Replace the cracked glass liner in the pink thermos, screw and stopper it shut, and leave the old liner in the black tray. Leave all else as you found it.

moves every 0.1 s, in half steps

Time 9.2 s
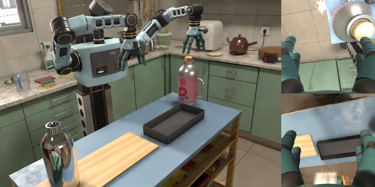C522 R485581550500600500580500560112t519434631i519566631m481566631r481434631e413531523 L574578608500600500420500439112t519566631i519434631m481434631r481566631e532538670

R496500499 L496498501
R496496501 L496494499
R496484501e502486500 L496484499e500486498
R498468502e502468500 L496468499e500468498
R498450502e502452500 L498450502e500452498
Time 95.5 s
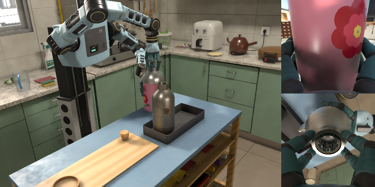C522 R512590569500600500475500597045t519470630i519531631m481531631r481470631e451511527 L512624569529526408595500530106t518561631i519438631m481436630r481563631e491590694

R496498499500540500500
R498498498500532500500
R498498498500524500500
R496498499500522500500
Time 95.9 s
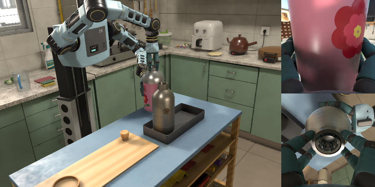C522 R512590569500600500493500600045t519470630i519531631m481531631r481470631e451510528 L512624569528526408596500529106t518561631i519438631m481436630r481563631e491590694

R496498499500500500500 L496496499500500500500
hold
hold
hold
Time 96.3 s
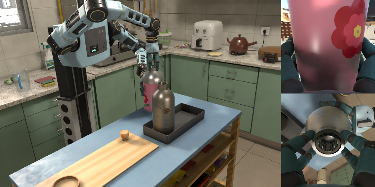C522 R512590569500600500491500600045t519470630i519531631m481531631r481470631e451510528 L512623569527526407596500528106t518561631i519438631m481436630r481563631e491589694

hold
Rt499520495i501468489m501468489r501532489
R496500499500504500500t500510498i500484496m500484496r500516496
R496500499500506500500t500499500i500501500m500501500r500499500
Rt500498500i500502500m500502500r500498500
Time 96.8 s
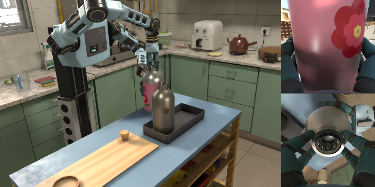C522 R512590569500600500493500600048t519468630i519532631m481532631r481468631e451510528 L512623569527525407596500528106t518561631i519438631m481436630r481563631e491589694

R496498499500506500500t500496500i500504500m500504500r500496500
R496496499500506500500t500489500i500511500m500511500r500488500
R496490499t500483500i500516500m500516500r500483500
R496474499t500488500i500511500m500512500r500487500
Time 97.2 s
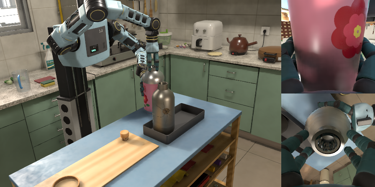C522 R512589569500600500495500600073t519455630i519544631m481544631r481456631e451510529 L512623569528525407596500529106t518561631i519438631m481436630r481563631e491590694

R495458495500502498500t500495501m500506500r500494500
R485456476
R473466452
R456484417
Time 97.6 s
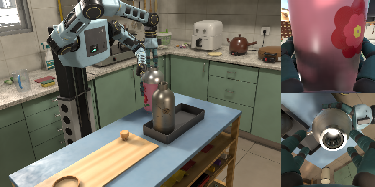C522 R510583564501600500496500600078t519453631i519547631m481547631r481453631e447507526 L512623569528525407596500529106t518561631i519438631m481436630r481563631e491590694

R442494386500498502500
R431504367
R426508358
R424512355500498502500e410532394
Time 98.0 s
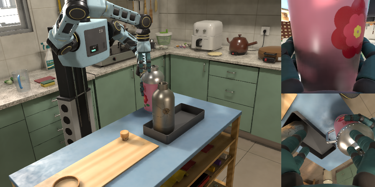C522 R500584543500600501495499600078t519453631i519547631m481547631r481453631e435506511 L512623569528526408596500529106t518561631i519438631m481436630r481563631e491589694

R424514354e406562385
R424522354498498502500e401580388 L498498500
R426532356498498502500e403588405
R429546364e406588424
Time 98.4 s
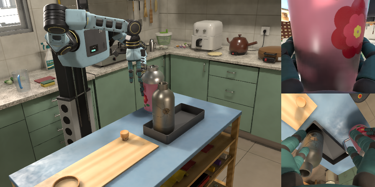C522 R488588519501600501494499600078t519453631i519547631m481547631r481453631e419517493 L512623569528526408596500529106t518561631i519438631m481436630r481563631e491589694

R434560373498498502500e416588441
R440576386e428586455
R448592401e442582467
R455606419
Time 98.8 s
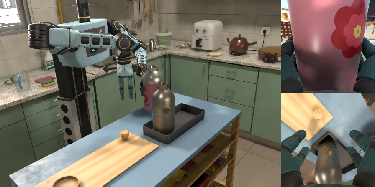C522 R479600500500600501493499600078t519453631i519547631m481547631r481453631e406531484 L512623569528526408596500529106t518561631i519438631m481436630r481563631e491589694

R465614436e476562486
R474620454e489554490
R482620469
R486606482
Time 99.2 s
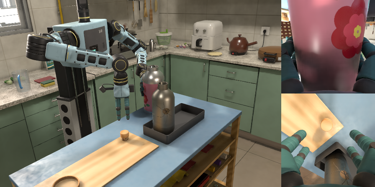C522 R475620492499600501493499600078t519453631i519547631m481547631r481453631e403541482 L512623569528526408596500529106t518561631i519438631m481436630r481563631e492590694

R491586491498498500500
R494554497
hold
hold
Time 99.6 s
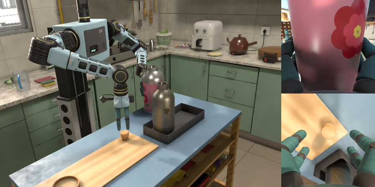C522 R475629491499600500492499600078t519453631i519547631m481547631r481453631e405544482 L512623569528526408596500529106t518561631i519438631m481436630r481563631e491590694

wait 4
R500498502
hold
hold
R499524504t499511500i500487500m500488500r500512500
R499550504
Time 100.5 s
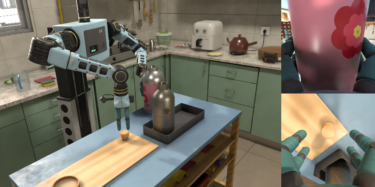C522 R475630491500600500492500600074t519455631i519545631m481545631r481455631e405544482 L512623569528526408596500529106t518561631i519438631m481436630r481563631e491590694

R499570504t500511500i500487500m500488500r500512500
R499568504t500512500i500488500m500488500r500512500e524530501
R498552502t500512500i500488500m500488500r500512500e514530502 Le504498499
R498532502t500512500i500488500m500488500r500512500e508524501
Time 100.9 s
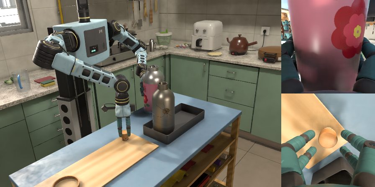C522 R475641492499600500492500600042t519471632i519529631m481530631r481470631e409549482 L512623569528526408596500529106t518561631i519438631m481436630r481563631e492590694

R498514502t500513500i500488500m500488500r500512500e504512501
Rt500506500i500490500m500489500r500511500e502506500
Rt500506500i500495500m500495500r500505500
Rt500502500i500499500r500502500
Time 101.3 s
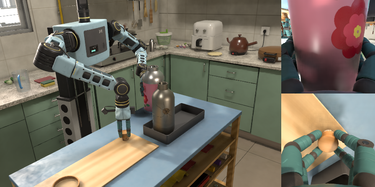C522 R475643492500600500492500600020t518481632i519518631m481519631r481481631e409550482 L512623569528526408596500529106t518561631i519438631m481436630r481563631e492590694

Rt500510497i500489496m500488496r500512496
Rt500515493i500478490m500478490r500522490
Rt500511495i500484493m500483493r500516493
Rt500507497i500489495m500488495r500511495
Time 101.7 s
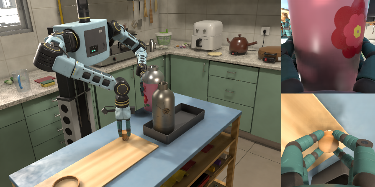C522 R475643492500600500492500600013t519486630i519515630m481517631r481484630e409550482 L512623569528526408596500529106t518561631i519438631m481436630r481563631e492590694

R498484502t499504499i500491497m500490496r500509497
R500458502m500489496r500510496
R501424506t499506498i500489496m500488495r500512496
R503396510r500511496
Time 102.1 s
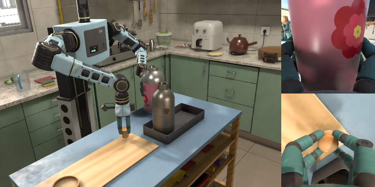C522 R475639492500600500492500600014t519485630i519515630m481517631r481483630e407549482 L512623569528526408596500529106t518561631i519438631m481436630r481563631e492590694

R507378521t499507497i500488495m500487495r500513495
R513368532t499508497i500487495m500485494r500515494
R521368548t499509496i500485494m500484493r500516493
R529370561m500483493r500517493
